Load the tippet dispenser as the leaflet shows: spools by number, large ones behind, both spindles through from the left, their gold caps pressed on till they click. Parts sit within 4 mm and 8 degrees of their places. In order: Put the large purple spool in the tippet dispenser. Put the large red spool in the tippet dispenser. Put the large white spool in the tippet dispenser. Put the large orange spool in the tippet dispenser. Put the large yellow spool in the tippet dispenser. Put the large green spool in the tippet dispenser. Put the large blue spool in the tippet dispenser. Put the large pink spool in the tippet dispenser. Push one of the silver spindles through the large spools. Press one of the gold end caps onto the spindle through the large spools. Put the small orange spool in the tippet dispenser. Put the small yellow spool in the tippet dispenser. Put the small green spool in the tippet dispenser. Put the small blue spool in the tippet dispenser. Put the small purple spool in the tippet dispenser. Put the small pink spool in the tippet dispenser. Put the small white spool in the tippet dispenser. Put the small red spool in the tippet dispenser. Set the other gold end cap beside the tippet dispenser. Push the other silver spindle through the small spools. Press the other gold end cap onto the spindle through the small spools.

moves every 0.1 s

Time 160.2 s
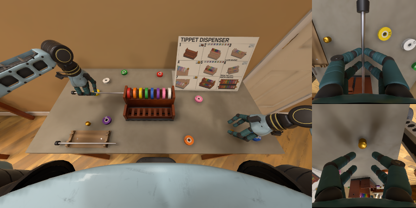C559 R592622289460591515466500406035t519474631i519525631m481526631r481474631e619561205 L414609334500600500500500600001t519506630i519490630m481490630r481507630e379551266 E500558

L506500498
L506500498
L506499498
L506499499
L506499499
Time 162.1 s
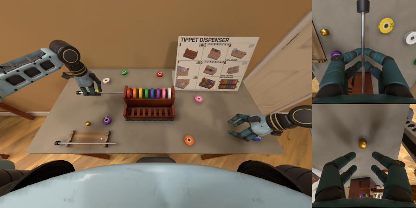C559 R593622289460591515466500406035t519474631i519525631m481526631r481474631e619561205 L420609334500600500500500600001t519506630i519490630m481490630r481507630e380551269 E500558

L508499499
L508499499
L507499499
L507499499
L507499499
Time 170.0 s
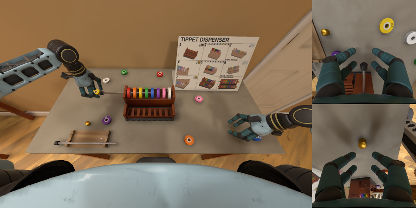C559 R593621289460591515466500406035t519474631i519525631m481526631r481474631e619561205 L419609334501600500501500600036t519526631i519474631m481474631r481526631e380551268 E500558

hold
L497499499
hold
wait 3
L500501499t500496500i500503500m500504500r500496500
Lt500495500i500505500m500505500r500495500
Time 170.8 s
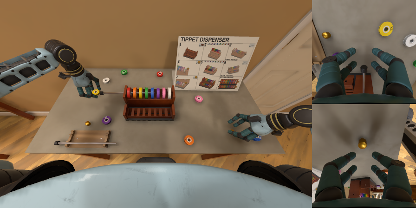C559 R592622289460591515466500406035t519474631i519525631m481526631r481474631e619561205 L417609334501600500500500600034t519525631i519474631m481475631r481525631e379551267 E500558

Lt500495500m500505500r500495500
Lt500495500i500505500m500505500r500495500
L500500499t500495500i500505500m500505500r500495500
Lt500495500i500505500m500505500r500495500
Lt500495500i500505500m500505500r500495500
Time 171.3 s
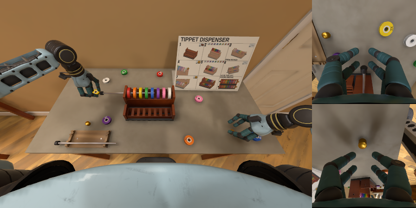C559 R592622289460591515466500406035t519474631i519525631m481526631r481474631e619561205 L417609334501600500500500600019t519517631i519482631m481482631r481518631e379551267 E500558

Lt500495500i500505500m500505500r500495500
Lt500495500i500505500m500505500r500495500
Lt500495500i500505500m500505500r500495500
Lt500495500i500505500m500505500r500495500
Lt500495500i500505500m500505500r500495500
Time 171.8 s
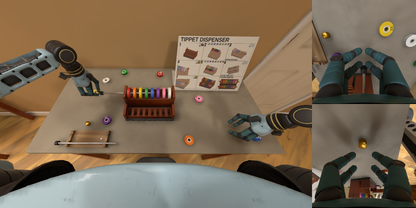C559 R592622289460591515466500406035t519474631i519525631m481526631r481474631e619561205 L417609334501600500500500600004t519509631i519489631m481489631r481511631e379551267 E500558

Lt500495500i500505500m500505500r500495500
Li500505500m500505500r500495500
Li500501500m500501500r500499500
Lt500491495i500512494m500512494r500488494
Lt500482490i500526485m500525485r500475485
Lt500474483i500537472m500537472r500463472
Lt500474481i500539469m500538469r500462469
Li500538469
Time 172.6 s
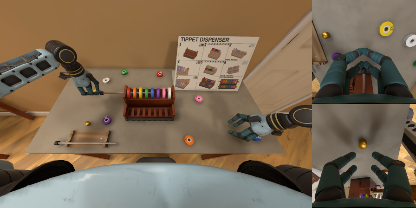C559 R592622289460591515466500406035t519474631i519525631m481526631r481474631e619561205 L417609334501600500500500600000t519502630i519493631m481495630r481505630e379551267 E500558

Lt500475482
hold
hold
L499500498
hold
hold
L500499499
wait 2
L501499499
L503500499
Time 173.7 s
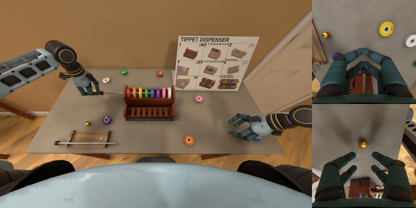C559 R592622289460591515466500406035t519474631i519525631m481526631r481474631e619561205 L417609334501600500500500600000t519502630i519493631m481495630r481505630e379551267 E500558

L506500499
L507500500
L508499500
L507499500
L507500499
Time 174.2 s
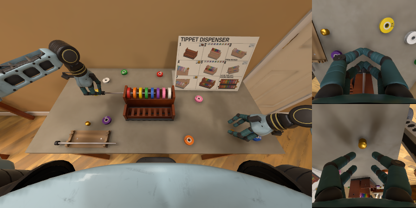C559 R592622289460591515466500406035t519474631i519525631m481526631r481474631e619561205 L420609334500600500500500600000t519502630i519493631m481495630r481505630e380551268 E500558

L507500499
L507500499
L507500499
L507500499
L507500499
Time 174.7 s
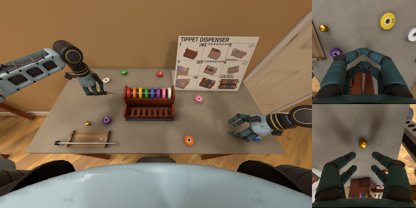C559 R592622289460591515466500406035t519474631i519525631m481526631r481474631e619561205 L423609334500600500500500600000t519502630i519493631m481495630r481505630e381551270 E500558

L507500499
L507499498
L507499498
L507499498
L508499499
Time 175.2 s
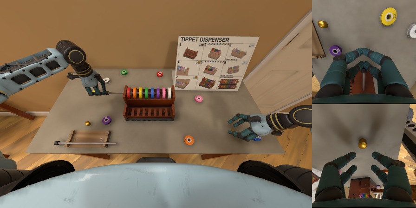C559 R592622289460591515466500406035t519474631i519525631m481526631r481474631e619561205 L426609334500600500500500600000t519502630i519493631m481495630r481505630e382551271 E500558

L508500499
L507500499
L507500499
L507500499
L508499499e503496505
